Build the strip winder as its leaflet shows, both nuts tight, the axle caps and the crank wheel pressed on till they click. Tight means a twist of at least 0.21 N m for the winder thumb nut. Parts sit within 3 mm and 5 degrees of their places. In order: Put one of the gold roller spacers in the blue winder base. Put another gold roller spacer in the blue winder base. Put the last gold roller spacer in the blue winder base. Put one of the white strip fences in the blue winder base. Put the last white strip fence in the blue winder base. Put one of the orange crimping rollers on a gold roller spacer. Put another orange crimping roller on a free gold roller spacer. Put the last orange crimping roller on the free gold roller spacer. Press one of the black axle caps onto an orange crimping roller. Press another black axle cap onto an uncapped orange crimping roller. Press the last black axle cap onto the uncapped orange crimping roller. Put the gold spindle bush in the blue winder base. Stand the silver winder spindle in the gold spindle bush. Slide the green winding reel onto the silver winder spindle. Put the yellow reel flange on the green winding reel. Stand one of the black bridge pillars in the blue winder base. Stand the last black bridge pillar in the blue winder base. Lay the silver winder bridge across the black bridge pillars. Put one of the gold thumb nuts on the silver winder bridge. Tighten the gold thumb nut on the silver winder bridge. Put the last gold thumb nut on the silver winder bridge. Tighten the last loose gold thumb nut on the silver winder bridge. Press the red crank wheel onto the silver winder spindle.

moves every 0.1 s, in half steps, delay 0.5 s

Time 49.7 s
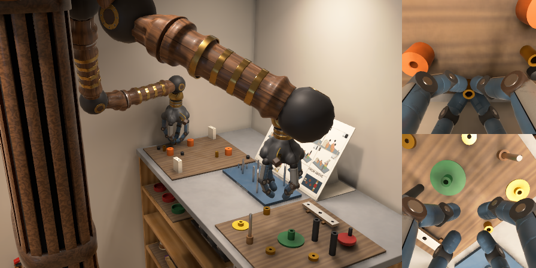C521 R559665556500600500456500590040t500470679i530500679m500530679r470500679e547569455 L465697742494599513468511406012t500515677i516500677m500484677r485500677e392624664

L522454469498486499500t500483489i476500484m500524484r523500485e510500503
L542454447498480499500t500484490i477500485m500523485r522500486e521504496
L556462430498478499500i478500486m500522486e531508487
L565472419498478499500e538510482
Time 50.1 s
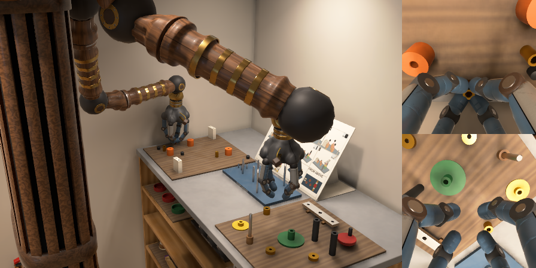C521 R559665556500600500456500590040t500470679i530500679m500530679r470500679e547569455 L465697742494599513468511406008t500514678i514500677m500486677r486500676e392624664

L566478417498478499500e539510483
L566482417498478499500i479500486r521500487e540508486
L566486417498480499500m500521486e541506487
L565486419498480499500t500485491m500521487e542504490
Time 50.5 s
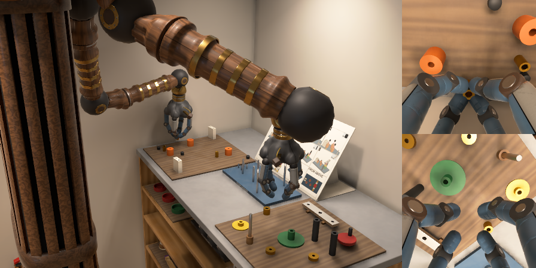C521 R558665556500600500456500590040t500470679i530500679m500530679r470500679e547569455 L471688736494599512477511403009t500514678i514500677m500486677r486500677e393624663

L565486419498478499500e542502492
L565488419500478497500e544498497
L565488419500480497500e544496499
L565488419498480499500i479500487r520501488e548496500
